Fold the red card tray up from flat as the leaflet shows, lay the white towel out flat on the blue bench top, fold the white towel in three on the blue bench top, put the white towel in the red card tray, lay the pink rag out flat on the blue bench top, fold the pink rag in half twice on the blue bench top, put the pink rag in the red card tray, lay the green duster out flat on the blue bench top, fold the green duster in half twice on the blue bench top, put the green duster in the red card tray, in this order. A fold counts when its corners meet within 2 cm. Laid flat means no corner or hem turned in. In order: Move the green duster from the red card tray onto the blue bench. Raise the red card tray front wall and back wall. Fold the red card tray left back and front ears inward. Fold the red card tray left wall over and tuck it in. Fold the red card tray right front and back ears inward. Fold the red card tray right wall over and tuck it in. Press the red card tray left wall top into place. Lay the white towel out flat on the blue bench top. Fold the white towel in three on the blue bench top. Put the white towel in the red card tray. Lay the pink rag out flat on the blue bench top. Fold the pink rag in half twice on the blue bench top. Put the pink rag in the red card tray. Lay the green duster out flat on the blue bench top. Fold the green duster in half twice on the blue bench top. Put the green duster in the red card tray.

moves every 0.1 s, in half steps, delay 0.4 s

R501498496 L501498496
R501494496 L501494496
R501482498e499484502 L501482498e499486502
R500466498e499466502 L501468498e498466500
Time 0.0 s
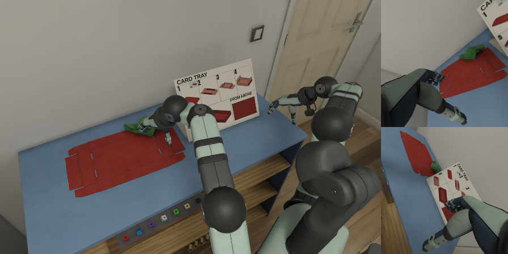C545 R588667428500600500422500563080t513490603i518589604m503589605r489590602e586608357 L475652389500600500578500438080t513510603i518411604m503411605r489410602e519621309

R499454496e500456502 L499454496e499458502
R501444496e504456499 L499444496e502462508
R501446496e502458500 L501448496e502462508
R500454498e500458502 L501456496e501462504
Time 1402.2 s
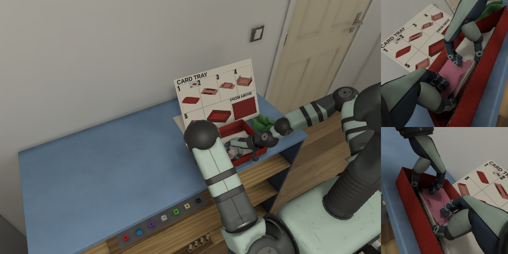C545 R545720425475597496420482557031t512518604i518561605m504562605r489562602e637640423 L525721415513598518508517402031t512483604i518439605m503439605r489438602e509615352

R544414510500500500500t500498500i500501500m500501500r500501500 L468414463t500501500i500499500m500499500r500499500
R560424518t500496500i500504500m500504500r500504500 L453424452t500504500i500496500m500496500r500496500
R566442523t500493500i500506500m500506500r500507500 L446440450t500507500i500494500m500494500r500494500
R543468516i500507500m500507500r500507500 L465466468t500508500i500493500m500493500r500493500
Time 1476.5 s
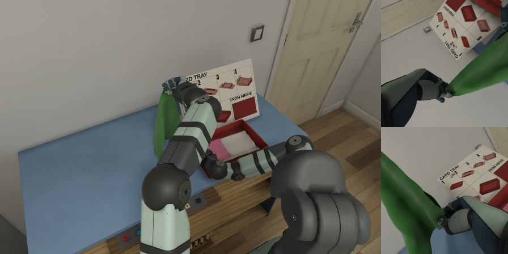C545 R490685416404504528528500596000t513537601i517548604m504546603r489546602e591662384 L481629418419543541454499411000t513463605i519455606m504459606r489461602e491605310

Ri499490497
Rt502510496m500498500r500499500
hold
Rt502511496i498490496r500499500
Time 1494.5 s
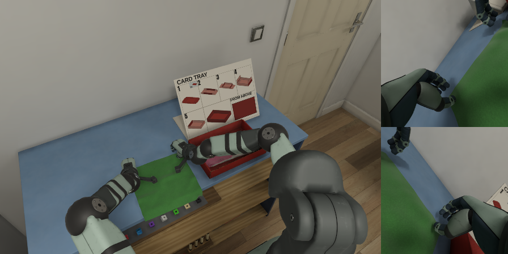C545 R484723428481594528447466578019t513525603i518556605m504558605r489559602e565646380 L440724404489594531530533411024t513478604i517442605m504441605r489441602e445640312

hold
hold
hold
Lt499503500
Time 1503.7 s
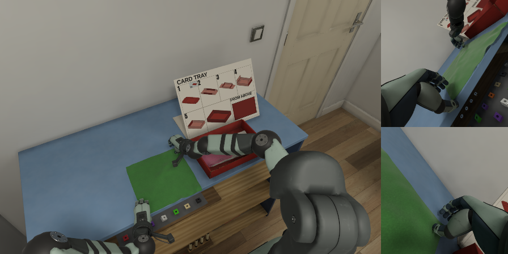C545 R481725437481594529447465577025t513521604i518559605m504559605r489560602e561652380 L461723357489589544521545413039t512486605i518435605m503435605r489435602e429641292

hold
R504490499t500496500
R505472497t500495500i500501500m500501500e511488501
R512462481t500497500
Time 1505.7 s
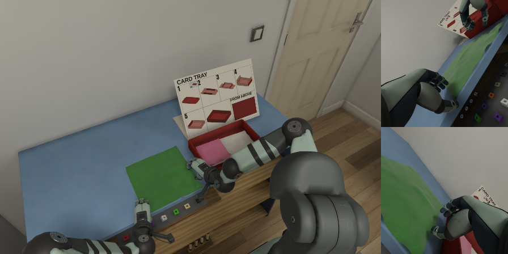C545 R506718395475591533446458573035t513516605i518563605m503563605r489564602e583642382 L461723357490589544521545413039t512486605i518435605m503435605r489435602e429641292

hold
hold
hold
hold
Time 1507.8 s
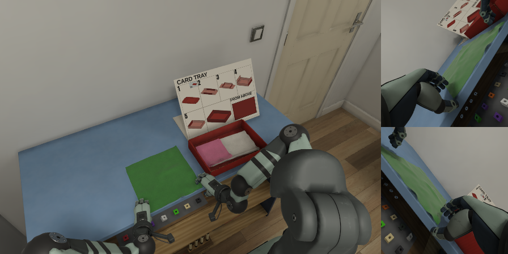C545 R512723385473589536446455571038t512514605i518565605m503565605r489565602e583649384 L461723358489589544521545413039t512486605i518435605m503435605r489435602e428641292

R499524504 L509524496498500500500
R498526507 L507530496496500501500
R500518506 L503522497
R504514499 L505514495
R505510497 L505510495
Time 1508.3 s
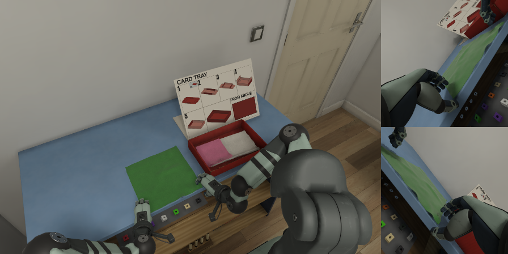C545 R513725385473589536446455571038t513514605i518565605m503565605r489565602e575643382 L462724357489590543521545413039t512486605i518435605m503435605r489435602e428644294

R503506495t500503500i500497500m500497500r500497500 L503506495t500497500i500503500m500503500r500503500
R502504493500500500500t500506500m500498500r500494500 L503502495t500494499i500502500m500502500r500506500
R502502493t500502500i500499500m500498500r500498500 L505500495t500498500i500501500m500501500r500501500
R502500493t500503500i500496500m500495500r500497500 L506500492t500496500i500503500m500504500r500503500
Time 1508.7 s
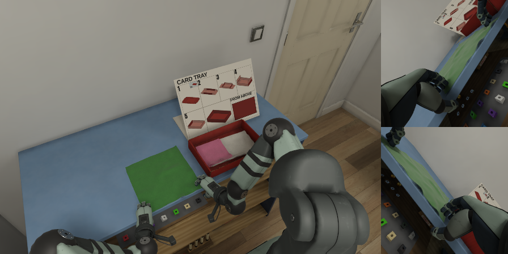C545 R512729386473589536446455571038t513514605i518565605m503565605r489565602e567639380 L462729357489590542521543412039t512486605i518435605m503435605r489435602e429647296

R502498493t500504500i500495500m500494500r500496500 L506500492t500496500i500505500m500505500r500504500
R504498493 L506500492m500505500
R504500493t500504500i500494500m500494500r500495500 L504500493t500495500i500505500m500506500r500505500
R500500494t500504500i500494500m500494500 L503500495i500505500m500506500
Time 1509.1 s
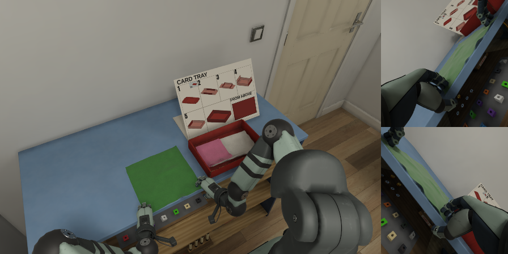C545 R513729385472589537446454571035t513518605i518564605m503566606r489562602e568640380 L463729357489590542521544412034t513483605i518436605m503435605r489438602e429648297

R500500494m500494500 L503500495i500505500m500506500
Rt500501499i500497499m500498499r500498500 Li500502499m500502499r500502500
Rt500507498i500494498m500496498r500496500 Lt500493498i500505499m500503499r500504500
Rt500499500i500498500m500498499r500499500 Lt500499500i500501500m500502500r500501500
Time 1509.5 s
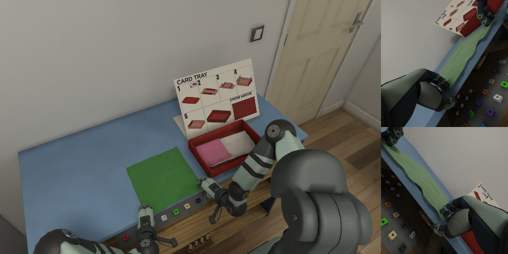C545 R513729385472589537446454571026t513522605i518559606m503562606r489557602e570642381 L463729356489590542521544413026t513478605i518441605m503439606r489443602e429648297

Rt500505499i500494499m500496499r500497500 Lt500494498i500504499m500503499r500503500
Rt501510497i500491498m500495499 Lt501490497i500508498m500505499
Rt502516495i499488497m500494499 Lt500503501i500501500m500504500r500498500
Rt501512496r500498500 Lt500505501i500499500m500500501
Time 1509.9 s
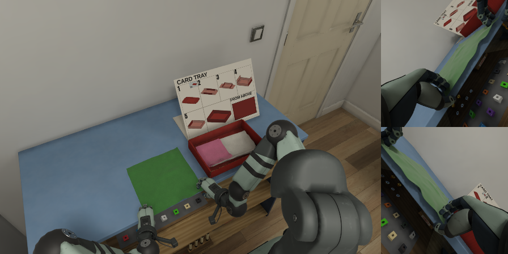C545 R513729384472589537446454571019t513526604i518556605m503558605r489553602e571642381 L464729356489590542521544413018t513474604i518444605m503441605r489447602e429648297

Rt499490503i500502500m500500501r500504500 Lt500502501i500501500m500501500r500501500
Lt500504500i500500501r500499500
Ri501504501m500502501 Lm500502500
Rm500502501 Lt500504501
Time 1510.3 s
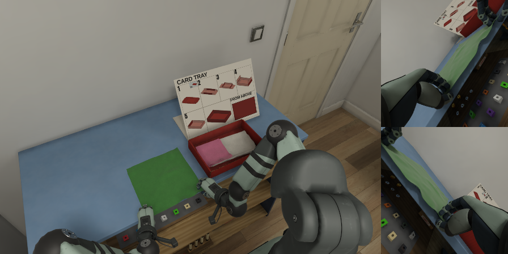C545 R513728384472589537447454571004t514537601i517552605m503554604r489551602e571642381 L464728356489590542521544413012t513470603i518446605m503444605r489447602e429648297

Lm500502500
Ri500499500m500501502
Rt500501500m500502502r500499500 Lt500499500i500502500r500501500
Ri500497500m500498501r500498500 Lt500498500m500501500r500502500
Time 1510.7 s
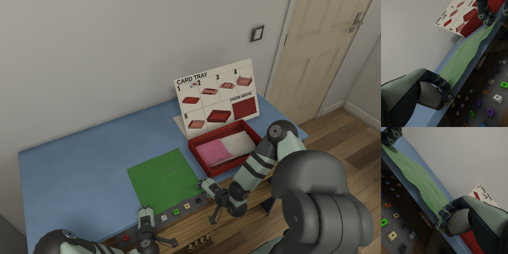C545 R513728384472589537446454571017t513525604i518555605m503555605r489555602e571642381 L464728356489590542521544413018t513475604i518445606m503444605r489446602e429648297

R501504498t500505499i500497499m500499500r500495500 L501504498t500493498i500505498m500502499r500506500
R501502496t500501500i500498500m500498500r500498500 Lt500498500i500503500m500502500r500502500
Rr500498500 L503502497m500503500r500502500
R502502493t501505499i499495499r500497500 Lt500497499i500504499m500502499r500503500
Rt501513496i499491498m500496499r500496500 L502502493t500500501i500503499m500502500r500502500
R503500495t502517494i499489496m500494498 L503500495t500496500i500505499m500505500r500502500
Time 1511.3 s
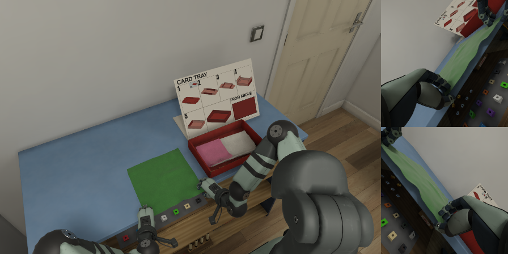C545 R513728384472589537446454571014t513527604i518553605m503555605r489552603e572643382 L464728356489590543521544413014t513472604i518447605m503445605r489449603e429648297

Rt501514495i500489497m500494498r500498500 Lr500501500
R501500496i500491497m500496499r500498500 L503498497t500496500i500505500m500505500r500502500
R499496496 L503498497t500497499i500502499m500502499r500503500
Ri500493498m500498500r500498500 L501498498t501490497i500506498m500504498r500504500
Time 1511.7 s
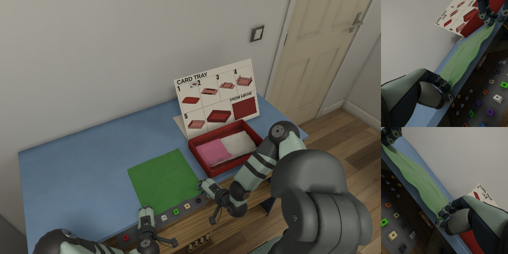C545 R513728384472589537446454571001t514537601i517550605m503552605r489549603e574644382 L464728356489590542521544413011t513472605i518449605m503447605r489451603e429648297

R500494498t501506498m500498500r500498500 L501496498t502483493i499509496m500506497r500504500
R500494498i499492498 Lt502484493i499509496
Rt499491504i500501501m500502502r500497500 L501498496i499509497
Rt499494504i500498501m500499502r500494500
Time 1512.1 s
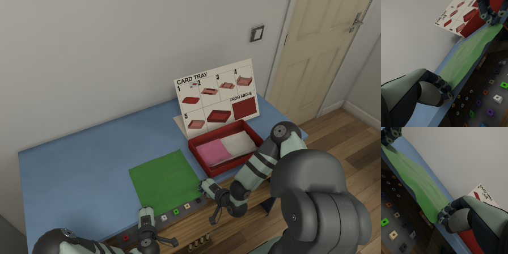C545 R513728384473589536446455571000t513540600i518547604m503548603r489547603e576645383 L464727356489590542521543412002t513467604i518453605m503451605r489454603e429647297

Rt500497503i500496500m500497501r500494500
R500498498i500495500m500495500r500499499
Rt500504500i500494499m500494500r500498499 Li500510496
Rt500505500i500494498m500495500r500498500
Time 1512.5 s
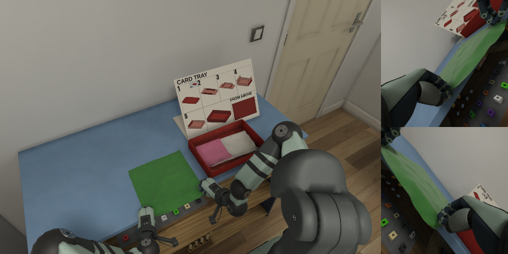C545 R513727384473589536446455571000t512535603i518547605m503548605r489543603e576645383 L464727356489590542521543412000t513463603i517453605m503454603r489456603e429646296

Rt500506500m500495500
Rt501508497i499495498m500498498
Rt502516494i498490496m501495497
Rt503523491i498486494m501493496
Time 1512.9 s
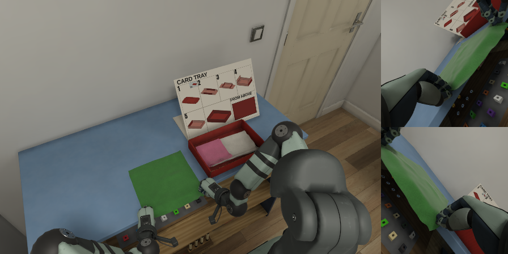C545 R513727384473589536446455571000t512535605i518542606m503542606r489540602e576645383 L464727356489590542521543412000t513463603i517453605m503454603r489457603e429646296

Rm501493497
hold
hold
hold
hold
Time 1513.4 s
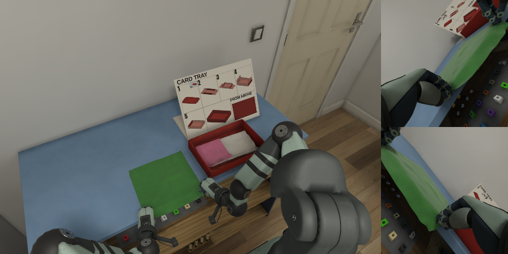C545 R513727384473589536446455571000t511538605i517542605m503541605r489538603e576645383 L464727356489590542521543412000t513463603i518453605m503455603r489457603e429646296

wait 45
R503486495503500503500
R504474493508498506500t504517493i500488495m500494497
R505476488512498507500t503506497i500496498m500499498r500504500
R502484485515496511500t502501499i501498499m500499499r500503500
R504488484516496513500t502497499i502503500m500504499r500506500
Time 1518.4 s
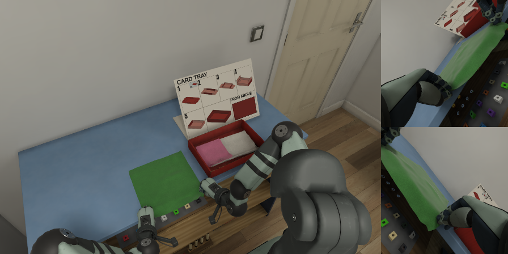C545 R513726384472589537446454571000t511538605i517542605m504541606r489538603e577645383 L464727356489590542521543412000t513463603i518453605m503455603r489457603e429646296

R504488484516496513500t502501499i501501500m500501500r500502500
R507500488516496513500t502498499i501507501m500504500r500505500
R506512490516496513500t502501500i501504501m500501501r500502500
R505518488514496513500t502497500i500506500m500504500r500505500
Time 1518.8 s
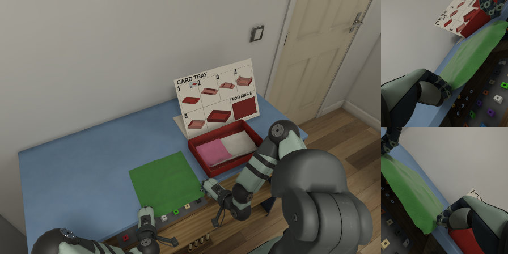C545 R513722381464582545448443564000t511535605i517541605m503542605r489542602e570642381 L464727356489590542521543412000t513463603i518453605m503455603r489457603e429646296

R505516488513496511500t501494500i500505499m500507500r500507500
R504508491508496506500t501491500i500510500m500510500r500510500
Rt500489500i500514500m500511500r500511500
Rt500488500i500514500m500511500r500511500
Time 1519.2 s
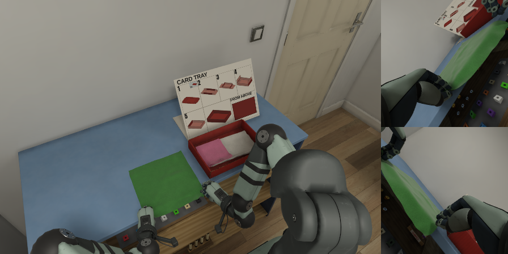C545 R514723379455573552453431555000t512533605i518543606m503545605r489546602e561647379 L464727356489590542521543412000t513463603i518453605m503455603r489457603e429646296

Rt500488500i500513500m500511500r500510500
Rt500489500i500511500m500511500r500510500
hold
Rm500504500
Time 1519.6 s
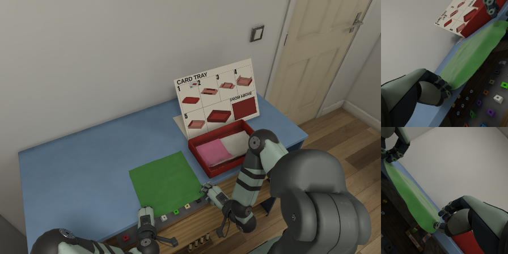C545 R514724378452570554454428552022t512522605i517556605m503557605r489558602e558650379 L464727356489590542521543412000t513463603i518453605m503455603r489457603e429646296

hold
Rm500499500
R500506500502500501500t500499500i500501500m500501500r500501500
R500516500
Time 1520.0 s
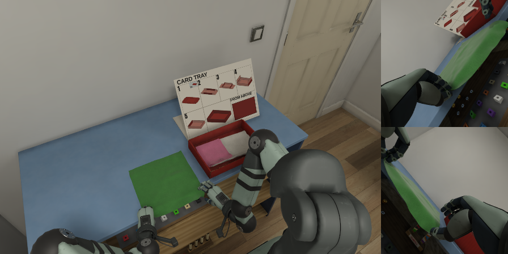C545 R514725378452570554454428552043t512511605i517567605m503568605r489567602e559650379 L464727356489590542521543412000t513463603i518453605m503455603r489457603e429646296

R501520498502498501500t500498500i500502500m500502500r500502500
R502520500503498503500t500499500i500501500
R500518500t500498500i500502500m500502500r500502500
R500516502502498501500
R500510500
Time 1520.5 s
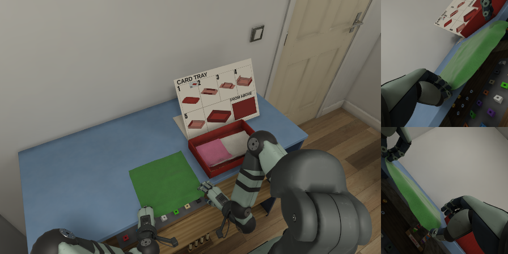C545 R514727379452569554454427551045t512511605i517568605m503568605r489568602e556653378 L464727356489590542521543412000t513463603i518453605m503455603r489457603e429646296

hold
hold
hold
hold
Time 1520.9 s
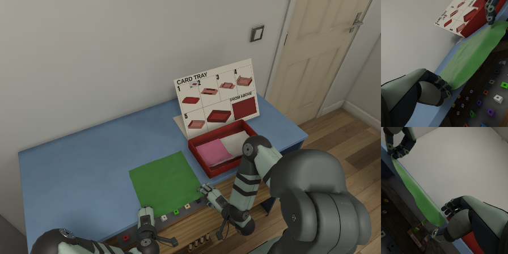C545 R514731379450567555454426549048t512509605i517570605m503570605r489570602e553656377 L464727356489590542521543412000t513463603i518453605m503455603r489457603e429646296

hold
hold
R502500501
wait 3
R499500502t500498500i500502500m500501500r501502500
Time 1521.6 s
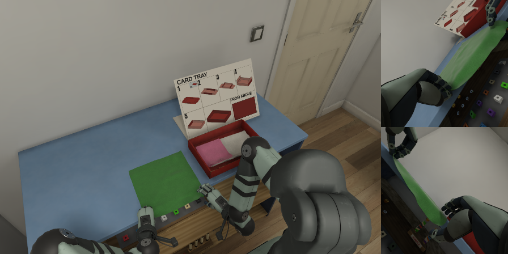C545 R514731379450567555454426549049t512509605i517570605m503570605r489570602e553656377 L464727356489590542521543412000t513463603i518453605m503455603r489457603e429646296

R494500508
R492500510t500497500i500503500m500503500r500503500
R494502510
R497500511i500501500
R495500512
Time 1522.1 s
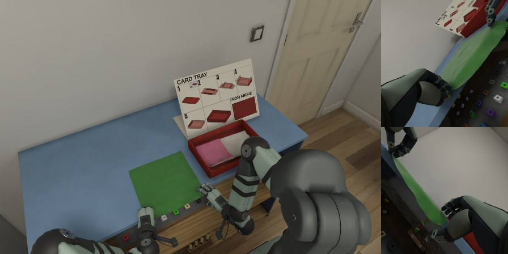C545 R513731380450567555454426549051t512508605i518571605m503571605r490572602e553656377 L464727356489590542521543412000t513463603i518453605m503455603r489457603e429646296

R493500512
R492498510t500502500i500498500m500498500r500498500
R497494505m500499500r500497500
R502490500t501507500i500496500m500498500r500494500
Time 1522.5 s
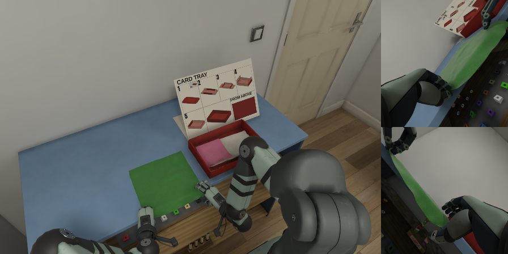C545 R511732383450567555454426549054t512506605i518573605m503573605r489573602e551655376 L464727356489590542521543412000t513463603i518453605m503455603r489457603e429646296

R503486497498502499500t500502500m500498500r500498500
R505486497t500504500i500495500m500495500r500496500
R505490497498500499500t500504500i500495500m500495500r500496500
R501492498498500499500i500495500m500495500r500495500
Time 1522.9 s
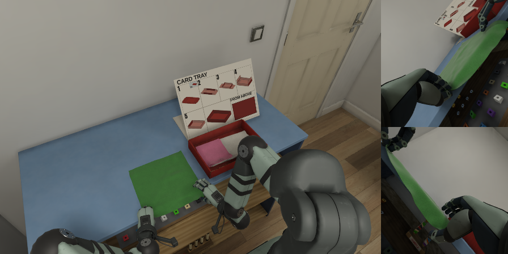C545 R510731385450567555454426549051t513508605i518571605m503572605r489570602e550653375 L464727356489590542521543412000t513463603i518453605m503455603r489457603e429646296

R501492496498502499500t500504500i500496500m500495500r500496500
R501490496498502499500t500504500i500496500m500495500r500496500
R503490497t500504500m500495500r500497500
R503490497500500498500t500502500m500499500r500496500
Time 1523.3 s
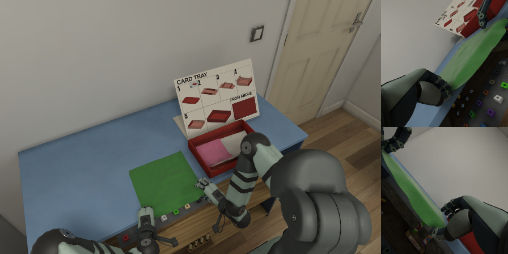C545 R511729384451569554454428551040t513513605i517565605m503567605r489566602e552650376 L464727356489590542521543412000t513463603i518453605m503455603r489457603e429646296

R501492498t500508498i500495499m500498499r500494500
Rt500501500i500499500m500499500r500499500
Rt500506499i500497500m500497500r500498500
Rt500498501i500502501m500500501r500503500
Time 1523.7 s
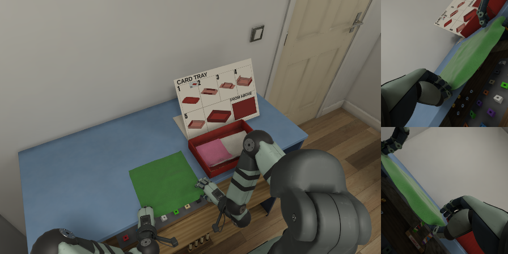C545 R511727384453570553453429552032t513517605i517561605m503561605r489561602e554648377 L464727356489590542521543412000t513463603i518453605m503455603r489457603e429646296

Ri500501500
Rm500501500
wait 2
R503494495
R506490492
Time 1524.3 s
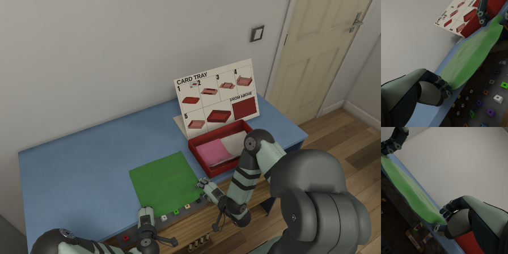C545 R511726384453570553453429552029t513519605i517560605m503561605r489561602e554648377 L464727356489590542521543412000t513463603i518453605m503455603r489457603e429646296

R509488494500502502500
R507488494
R505488495502500501500
R503488495
R504488493502500501500
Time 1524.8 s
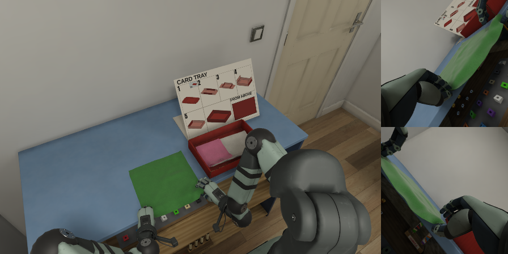C545 R512725383453570554454429553029t513519605i517560605m503561605r489561602e556647377 L464727356489590542521543412000t513463603i518453605m503455603r489457603e429646296

R505490495
R503494497500500502500
hold
R501498498
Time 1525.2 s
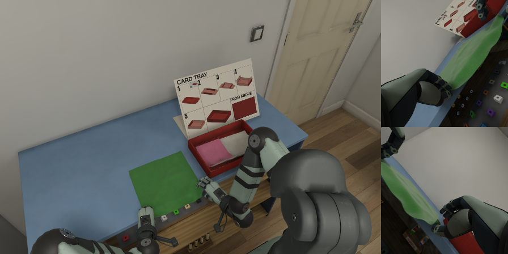C545 R512722382452569555454427552029t513519605i517560605m503561605r489561602e558646378 L464727356489590542521543412000t513463603i518453605m503455603r489457603e429646296

hold
Ri500499500m500499500r500499500
R502502500497500497500
R500504500492502492500t500501500r500498500
R498506500489502490500m500499500
R498508500487502491500t500502500r500498500
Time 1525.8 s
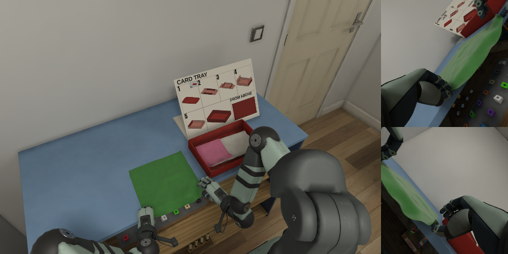C545 R513722382452568555455427551029t513519605i517560605m503561605r489561602e558646378 L464727356489590542521543412000t513463603i518453605m503455603r489457603e429646296

R500508500487502489500t500503500i500497500m500497500r500497500
R502506500487502489500t500505499i500498500m500499500r500495500
R501508498487502491500t500501500i500500501r500499500
R500510498489502490500t500503500i500498500m500497500r500497500
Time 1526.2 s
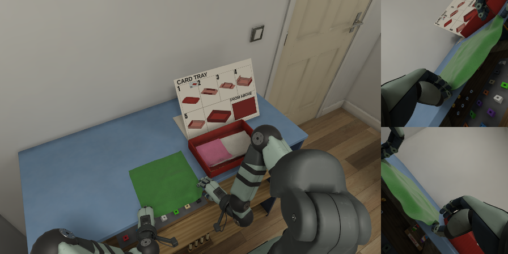C545 R512723382456574551451433556027t513519605i517559605m503559605r489559602e560643378 L464727356489590542521543412000t513463603i518453605m503455603r489457603e429646296

R500508500489502490500t500504500i500495500m500495500r500496500
R502504500492502494500i500494500r500494500
R501502498492502494500t500505500i500495500m500495500r500494500
R501502496492504494500t500504500i500494500m500495500r500495500
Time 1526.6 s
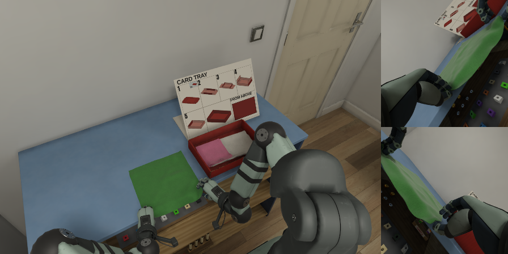C545 R512726382463582544448443563023t513523604i517558606m503558605r489556602e563641379 L464727356489590542521543412000t513463603i518453605m503455603r489457603e429646296

R501502496t500504500i500494500m500495500
R503500497498502499500t500502500i500498500m500499500r500497500
R501498496498502499500t500509497i500495498m500497499r500496500
R501500496498502499500t501516494i500491496m500495498r500495500
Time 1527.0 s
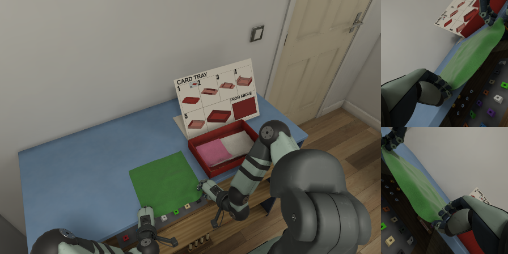C545 R512727382469587539446450568012t513527605i517552606m503552605r489550603e570643381 L464727356489590542521543412000t513463603i518453605m503455603r489457603e429646296

Rt501518493i500490496m500494498
hold
Rt502512495i499492497
Ri498491497
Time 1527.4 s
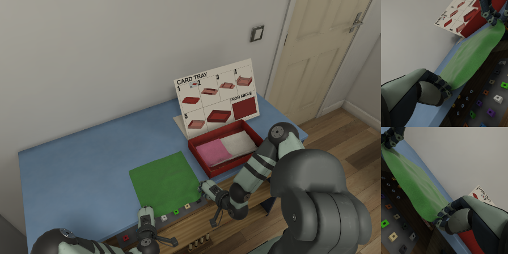C545 R513728382471588537446453570001t513533603i517546605m503548605r489546603e576647383 L464727356489590542521543412000t513463603i518453605m503455603r489457603e429646296

R501498498
Rm501498499r500499500
Rt503511495i500490496
hold
